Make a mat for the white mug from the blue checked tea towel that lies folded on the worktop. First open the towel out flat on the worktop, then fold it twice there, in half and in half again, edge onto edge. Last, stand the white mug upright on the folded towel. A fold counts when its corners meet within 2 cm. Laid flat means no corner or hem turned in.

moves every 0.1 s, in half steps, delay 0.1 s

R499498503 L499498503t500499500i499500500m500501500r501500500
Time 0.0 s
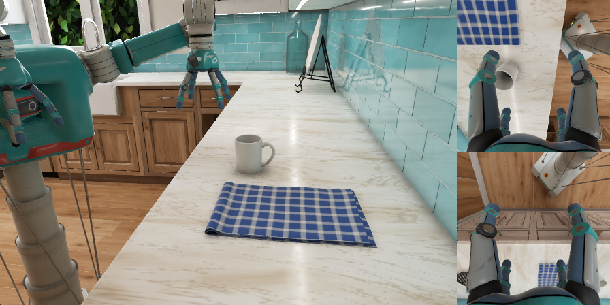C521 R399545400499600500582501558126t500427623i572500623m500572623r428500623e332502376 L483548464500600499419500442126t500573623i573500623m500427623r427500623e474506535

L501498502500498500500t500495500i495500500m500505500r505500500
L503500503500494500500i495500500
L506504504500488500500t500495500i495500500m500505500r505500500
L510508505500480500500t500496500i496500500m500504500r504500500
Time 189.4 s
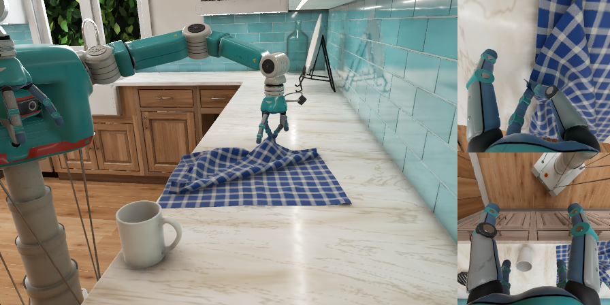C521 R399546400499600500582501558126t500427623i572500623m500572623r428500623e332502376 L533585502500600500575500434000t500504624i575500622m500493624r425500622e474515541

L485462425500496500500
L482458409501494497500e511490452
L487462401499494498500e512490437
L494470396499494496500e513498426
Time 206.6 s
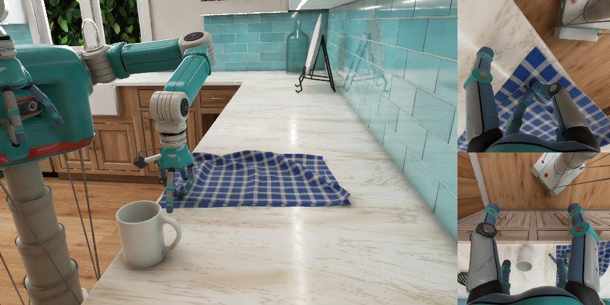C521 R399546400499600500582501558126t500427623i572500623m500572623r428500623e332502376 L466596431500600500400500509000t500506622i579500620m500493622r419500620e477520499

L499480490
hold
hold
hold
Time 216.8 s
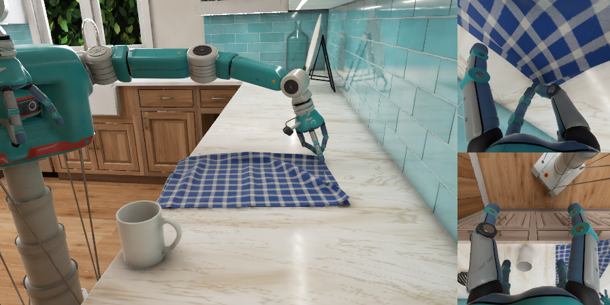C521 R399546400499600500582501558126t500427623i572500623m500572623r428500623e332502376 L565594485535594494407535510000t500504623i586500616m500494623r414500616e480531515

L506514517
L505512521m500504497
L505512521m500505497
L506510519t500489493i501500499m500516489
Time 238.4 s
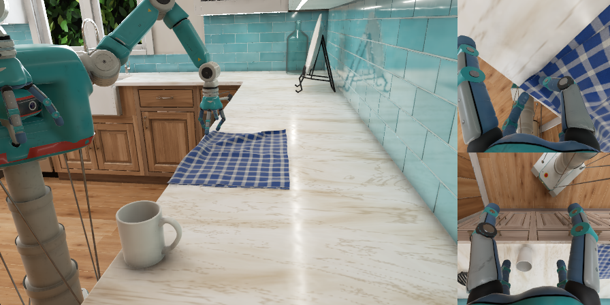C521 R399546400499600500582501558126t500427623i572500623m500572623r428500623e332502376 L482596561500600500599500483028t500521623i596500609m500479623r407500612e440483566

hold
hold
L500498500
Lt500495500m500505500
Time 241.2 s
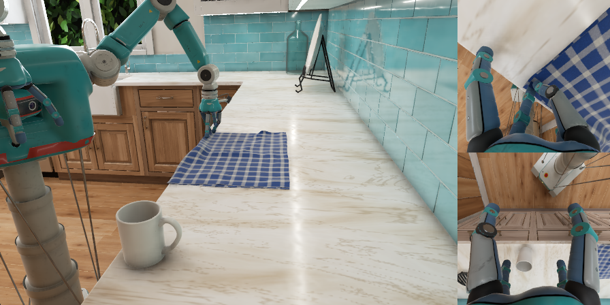C521 R399546400499600500582501558126t500427623i572500623m500572623r428500623e332502376 L480598562500600500599500483000t500507626i580500620m500496627r419500620e442484566

L482496504
hold
hold
hold
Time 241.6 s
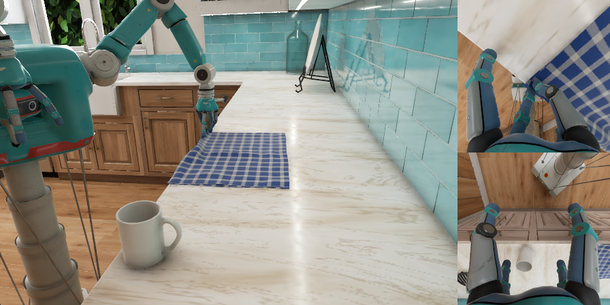C521 R399545400499600500582501558126t500427623i572500623m500572623r428500623e332502376 L477598562500600500599500483000t500507626i576500621m500496627r419500620e440482566

hold
Lt500473480i502500500m500537471r495500497
Lt500487489i510500495m500520486r494500496
Lt500506498i512500493m500497495r489500492
Lt500509498i514500491m500488496r487500490
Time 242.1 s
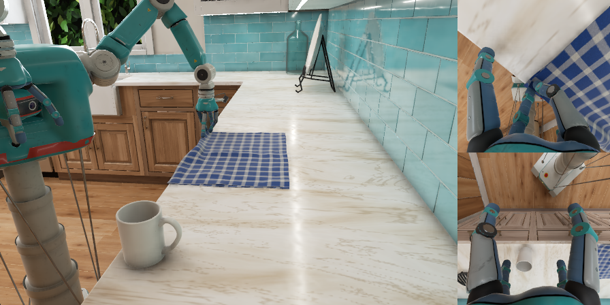C521 R399545400499600500582501558126t500427623i572500623m500572623r428500623e332502376 L477598562500600500599500483000t500508625i581500619m500496627r417500619e440482566

Lt500510499i513500491m500485496r488500490
Li509500493
Lt500502500i505500496m500494501r494500495
Lm500499501r497500497
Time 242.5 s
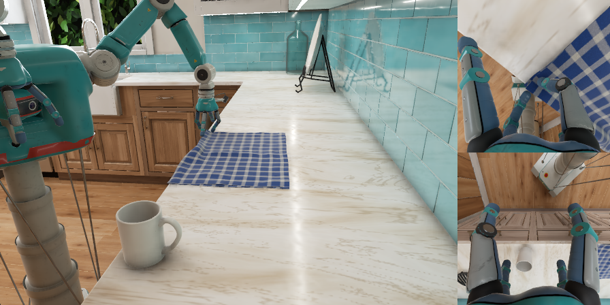C521 R399545400499600500582501558126t500427623i572500623m500572623r428500623e332502376 L477598562500600500599500483021t500518623i595500610m500483622r407500612e440482566

L501482502t500501500i502500498m500500501r497500497
L503456501502502499500t500501500r497500497e468482507
L516444497500512500500t500508500i501500499m500492500r498500498e465484508
L535452492500526500500t500511500i502500498m500489500r498500498e484498508
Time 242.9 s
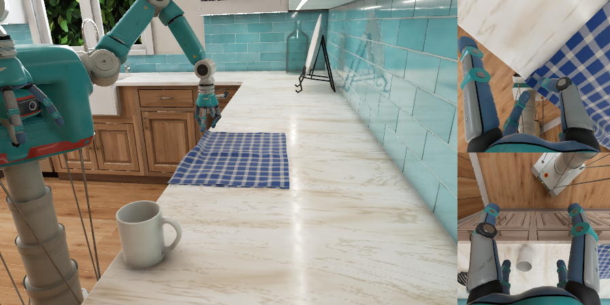C521 R399545400499600500582501558126t500427623i572500623m500572623r428500623e332502376 L478592562500600501598500481023t500518623i595500610m500482623r407500611e437480567

L552466491500532500500t500509500r498500498
L556482489500534500500r498500498
L556490489500536500500r498500498
L556490489500536500500
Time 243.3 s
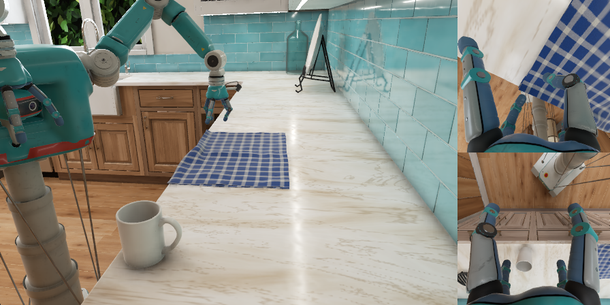C521 R399545400499600500582501558126t500427623i572500623m500572623r428500623e332502376 L488586560500600500592500461042t500528623i595500610m500473623r408500612e436482568

L556490489500536500500r496500496
L556492489500536500500
L554494490500534500500
L554494490500534500500
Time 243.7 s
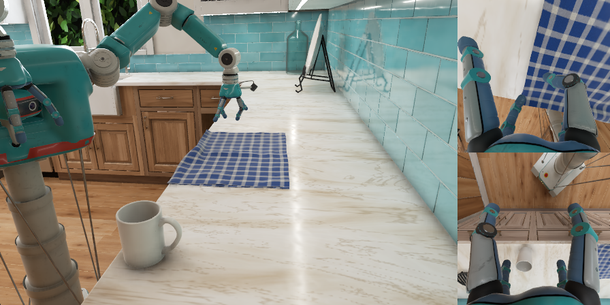C521 R399545400499600500582501558126t500427623i572500623m500572623r428500623e332502376 L502584557500600501576501435044t500529623i595500610m500472623r408500612e443488569

L555496488500536500500
L555496488500536500500
L554498490499534498500
L554500490499534498500
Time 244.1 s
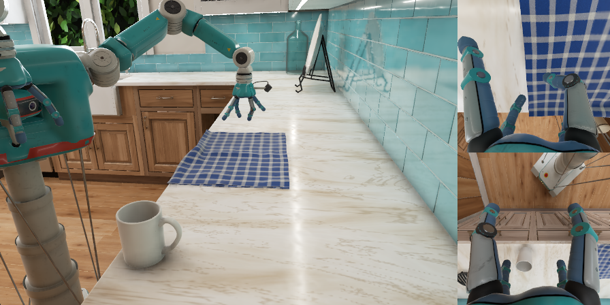C521 R399546400499600500582501558126t500427623i572500623m500572623r428500623e332502376 L513584555500600501558501418044t500529623i595500610m500472623r408500612e451495567

L555500488500536500500
L555502488500536500500
L555504488500534500500
L555504488500534500500
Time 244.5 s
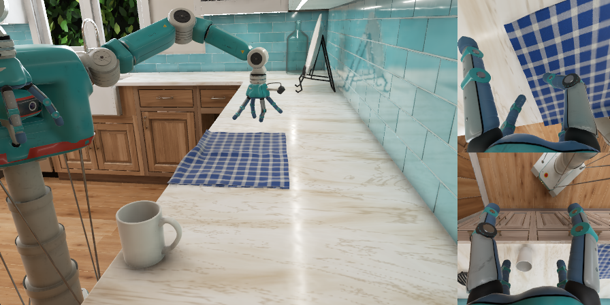C521 R399546400499600500582501558126t500427623i572500623m500572623r428500623e332502376 L526584552500600500531500405044t500529623i595500610m500472623r408500612e459503563

L555504488499536498500
L555504488499536498500
L553504488500534500500
L553504488500534500500
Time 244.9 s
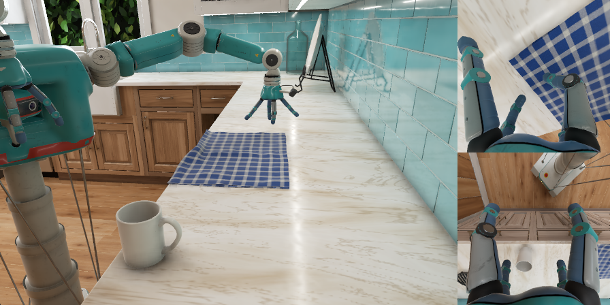C521 R399545400499600500582501558126t500427623i572500623m500572623r428500623e332502376 L539586549500600500504500400044t500529623i595500610m500472623r408500612e468514556

L545504491500530500500
L533502493502522499500
L518500498501512497500
hold
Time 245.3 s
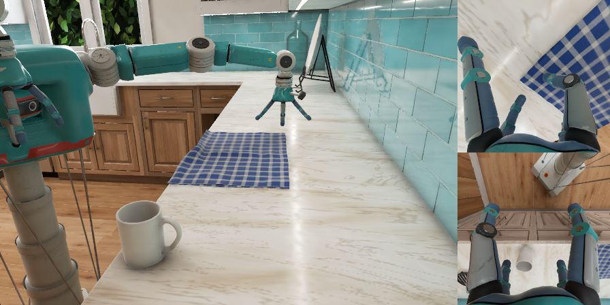C521 R399546400499600500582501558126t500427623i572500623m500572623r428500623e332502376 L547587547499600500485500401044t500529623i595500610m500472623r408500612e475526543

L499496503500500500500
hold
L500498500
hold
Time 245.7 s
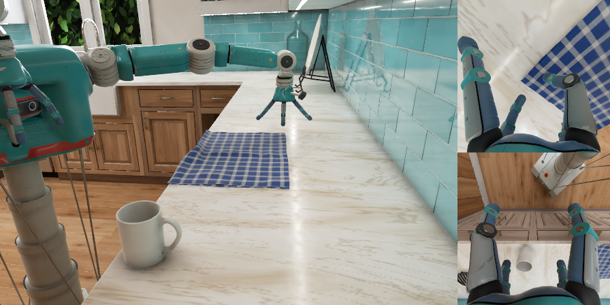C521 R399546400499600500582501558126t500427623i572500623m500572623r428500623e332502376 L548587547500600500484500401044t500529623i595500610m500472623r408500612e476527541

hold
L497498503500496500500t500497499i501500499m500504499
L495500504500492500500t500493498i499500501m500509497r498500498
L491500505500484500500t500498499i501500499m500503499r496500496
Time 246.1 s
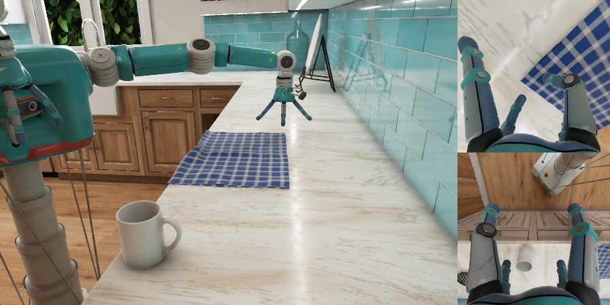C521 R399546400499600500582501558126t500427623i572500623m500572623r428500623e332502376 L548587547500600500486500401041t500527623i595500610m500473623r408500612e476527541

L487502505499476498500t500501501i502500498m500499501
L482502508499470498500
L480504509500466500500m500497501
L481504506500464500500i503500497
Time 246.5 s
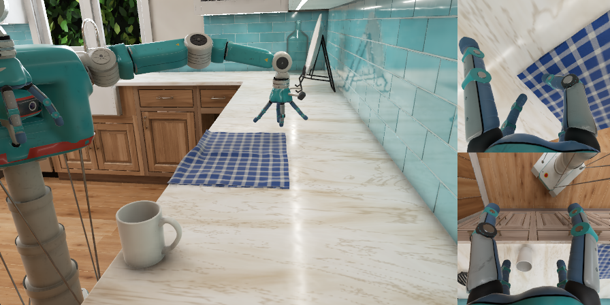C521 R399545400499600500582501558126t500427623i572500623m500572623r428500623e332502376 L545588548500600500505500400039t500527623i594500610m500474623r408500612e473523547

L481504506500464500500
L480504509500464500500
L481504506500464500500
L481504506500464500500
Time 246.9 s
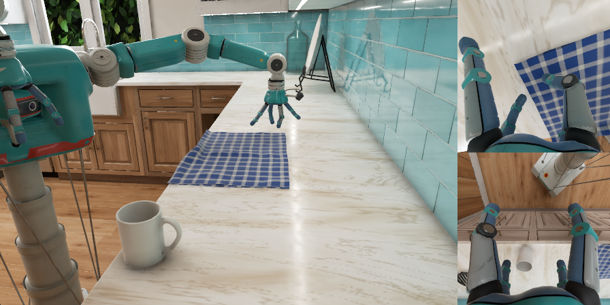C521 R399546400499600500582501558126t500427623i572500623m500572623r428500623e332502376 L541590549500600501533500405040t500527623i594500610m500473623r408500612e471519552

L481504506500466500500
L480504509500466500500
L480504509498464501500
L482504508499464498500
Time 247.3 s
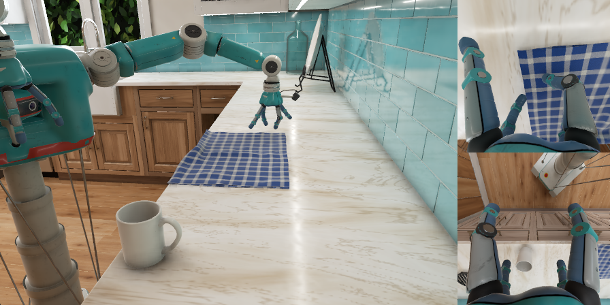C521 R399546400499600500582501558126t500427623i572500623m500572623r428500623e332502376 L536591551500600500557500418040t500527623i594500610m500473623r408500612e468516556

L481504506500466500500
L481504506500466500500
L481504506500464500500
L479504507500464500500
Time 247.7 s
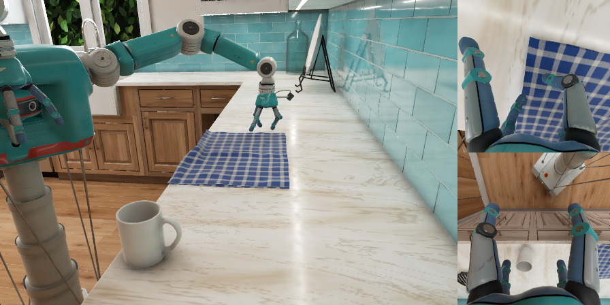C521 R399546400499600500582501558126t500427623i572500623m500572623r428500623e332502376 L533593552500600500577500436040t500527623i594500610m500473623r408500612e466513558

L479504507500466500500
L482504508500466500500
L484504508500464500500
L481504506500464500500
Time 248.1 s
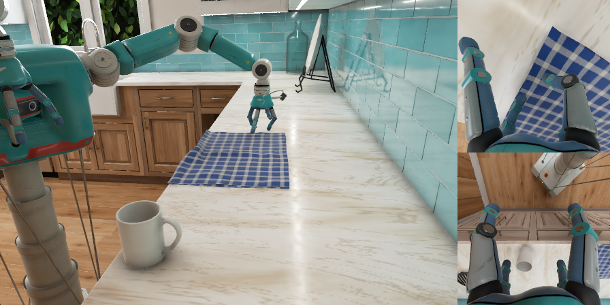C521 R399546400499600500582501558126t500427623i572500623m500572623r428500623e332502376 L528594554500600500591500459040t500527623i594500610m500473623r408500612e464510560

L481506506500468500500
L485510505500474500500
L491514505500482500500
L495518504500490500500
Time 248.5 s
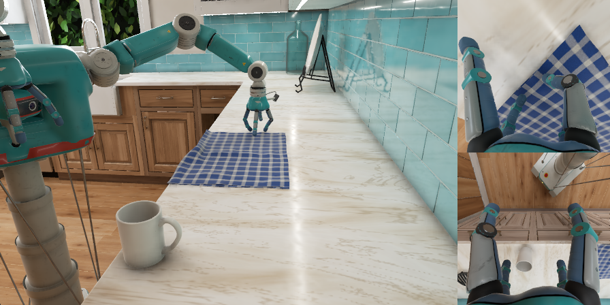C521 R399545400499600500582501558126t500427623i572500623m500572623r428500623e332502376 L525596555500600500598500481040t500527623i594500610m500473623r408500612e462508561

L496518501
L498510501
hold
hold
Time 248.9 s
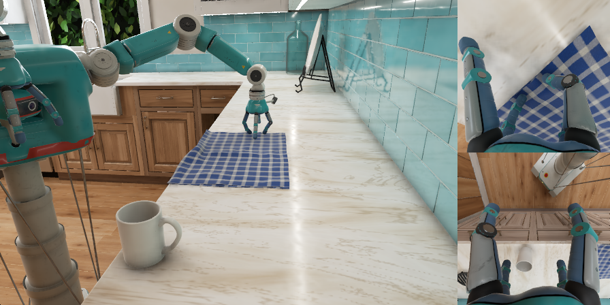C521 R399545400499600500582500558126t500427623i572500623m500572623r428500623e332502376 L525599555501600500599499484040t500526623i594500610m500473623r408500612e463509561

Lt500496500i502500498m500503500
Lt500495500m500504500
Lt500495500
Lt500495500m500504500
Lt500496500m500504500
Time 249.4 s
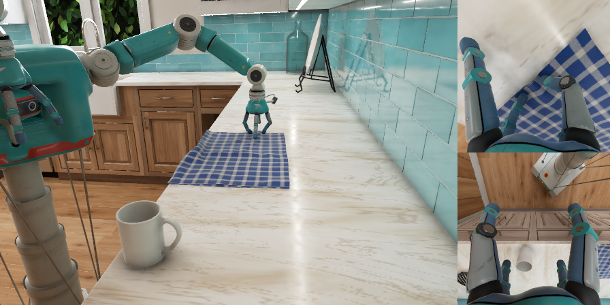C521 R399546400499600500582501558126t500427623i572500623m500572623r428500623e332502376 L525599555501600500599499484032t500521623i594500611m500476623r408500612e463509561

Lt500496500
Lt500496501m500504501
Lt500496501
Lt500496500m500504500
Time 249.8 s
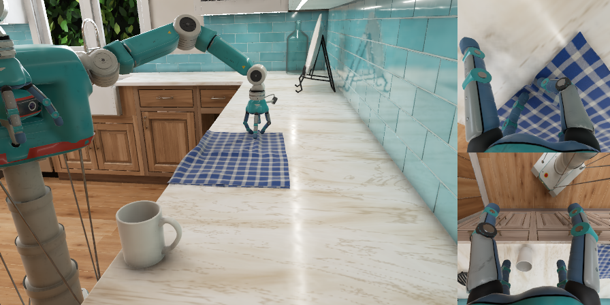C521 R399546400499600500582501558126t500427623i572500623m500572623r428500623e332502376 L525599555501600500599499484024t500517623i594500611m500480623r408500612e463509561

Lt500495500m500505500
Lt500495500m500505500
Lt500496500m500505500
Lt500496500m500501500
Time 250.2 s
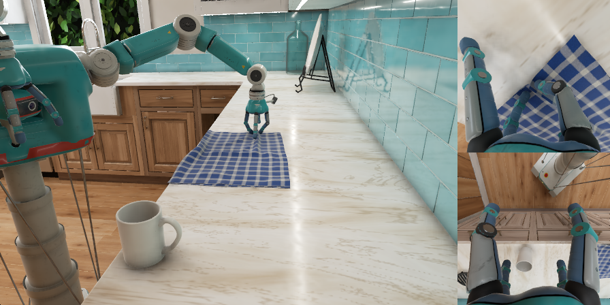C521 R399545400499600500582500558126t500427623i572500623m500572623r428500623e332502376 L525599555500600500599500484014t500510623i594500611m500483623r408500612e463509561

Lt500495500
hold
Lt500496500
Lt500496500
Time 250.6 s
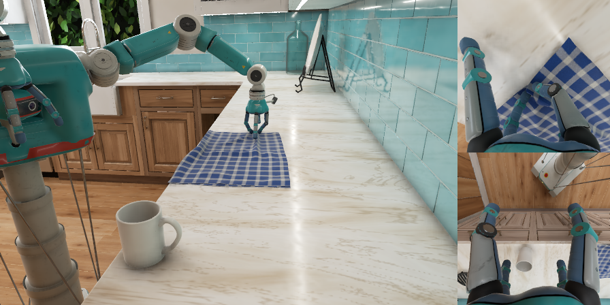C521 R399546400499600500582501558126t500427623i572500623m500572623r428500623e332502376 L525599555500600500599500484008t500505623i594500611m500484623r408500612e463509561

Lt500496500
Lt500496500
Lt500496497i502500498m500507497
Lt500488491i499500500m500520489r498500499
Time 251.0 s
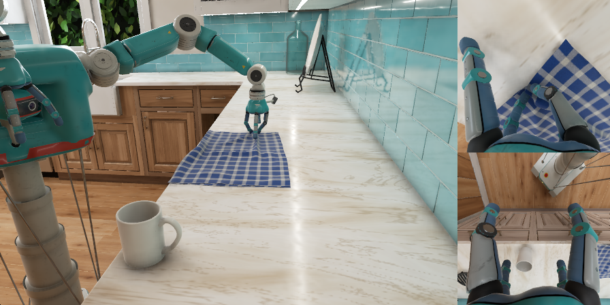C521 R399545400499600500582500558126t500427623i572500623m500572623r428500623e332502376 L525599555500600500599500484006t500502623i594500611m500483623r408500612e463509561

Lt500481485i497500502m500531480r501500501
Lt500479483i495500504m500531478r504500503
Lt500480484i496500503m500530479r506500504
Li497500502r506500504
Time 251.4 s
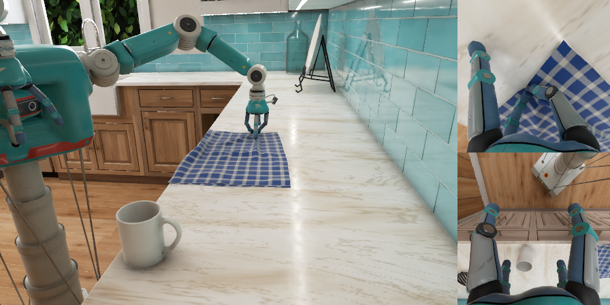C521 R399546400499600500582501558126t500427623i572500623m500572623r428500623e332502376 L525599555500600500599500484001t500501622i588500616m500486621r410500613e463509561

Lr506500504
Lr506500504
Li501500499r506500503
Lr505500503
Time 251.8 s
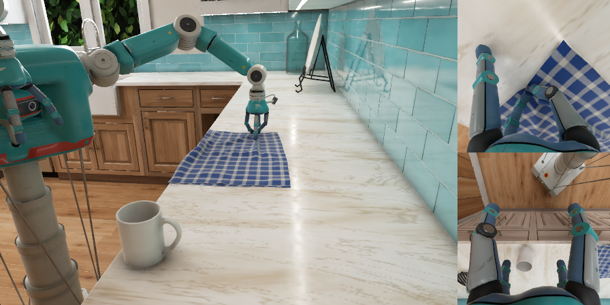C521 R399545400499600500582501558126t500427623i572500623m500572623r428500623e332502376 L525599555500600500599500484001t500501622i583500619m500486621r416500618e463509561

L498494501r504500502
L497480499i503500498r504500502
L499464496
L496452495r503500501
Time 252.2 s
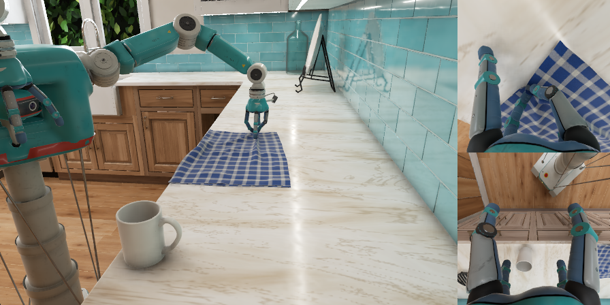C521 R399546400499600500582501558126t500427623i572500623m500572623r428500623e332502376 L525597555500600500599500484001t500501622i581500620m500486621r422500621e462508561

L496450493r503500501
L495454491
L496468493
L497484497
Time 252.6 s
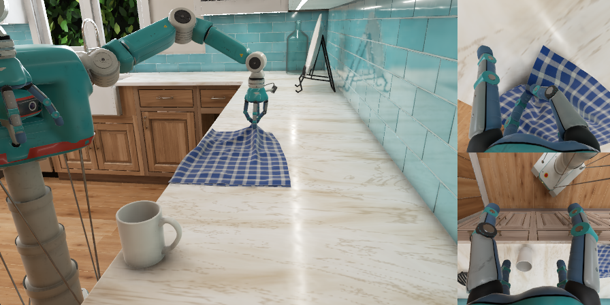C521 R399545400499600500582501558126t500427623i572500623m500572623r428500623e332502376 L524587553500600500599500484001t500501622i582500620m500486621r425500622e459503563

hold
hold
hold
L490476478500508500500e491494510
L483454455500518500500
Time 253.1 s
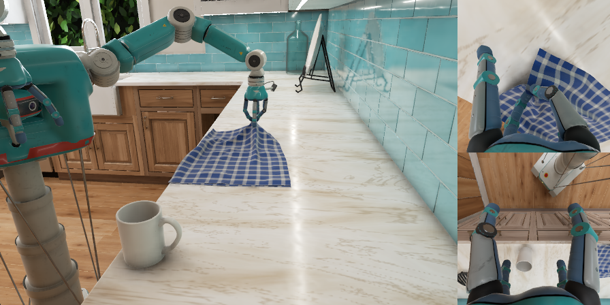C521 R399545400499600500582501558126t500427623i572500623m500572623r428500623e332502376 L523586552500600500599500483001t500501622i582500619m500486621r425500622e458502563

L475436439499524498500
L472430429500528500500
L470424426498528501500
L470424426498528501500
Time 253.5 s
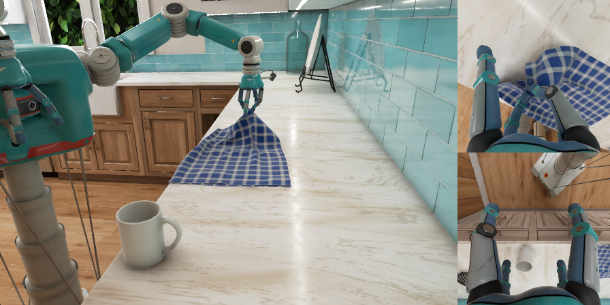C521 R399546400499600500582501558126t500427623i572500623m500572623r428500623e332502376 L518572538501600500593499464001t500501622i582500619m500487621r425500622e454498565

L472426423500530500500
L472430419501532502500
L476446411501532502500
L482464403500532500500
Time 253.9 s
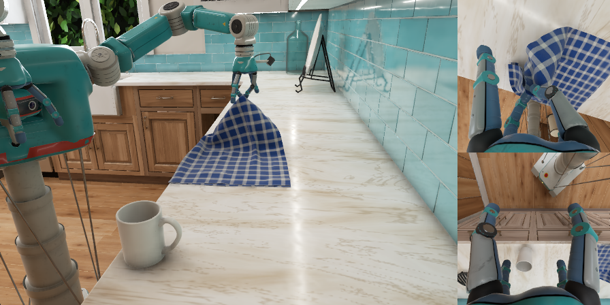C521 R399545400499600500582501558126t500427623i572500623m500572623r428500623e332502376 L511556520501600500583500444000t500501622i582500619m500487621r425500622e454497565

L487488394498532501500
L493508393498530501500
L497524399500528500500
L501536409500528500500
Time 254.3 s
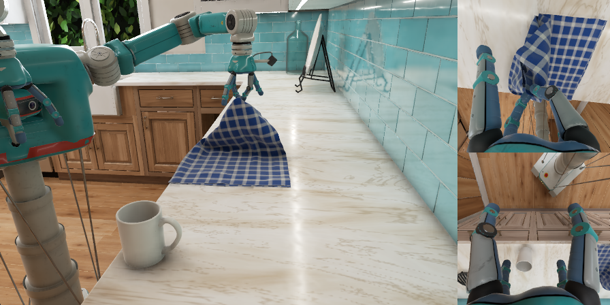C521 R399546400499600500582501558126t500427623i572500623m500572623r428500623e332502376 L509555497501600500567500426000t500501622i582500619m500487621r425500622e464505557

L504548420500528500500
L506554430498526501500
L508560438498524501500
L510562442499524498500
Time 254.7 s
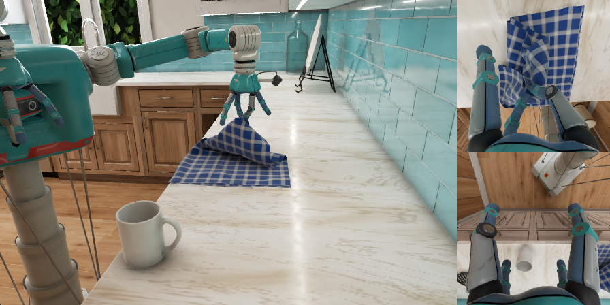C521 R399546400499600500582501558126t500427623i572500623m500572623r428500623e332502376 L510567479500600500550500414000t500501622i583500619m500487621r425500622e474516543

L510564442499524498500
L508560444500522500500
L507550453500518500500
L505534466499514498500
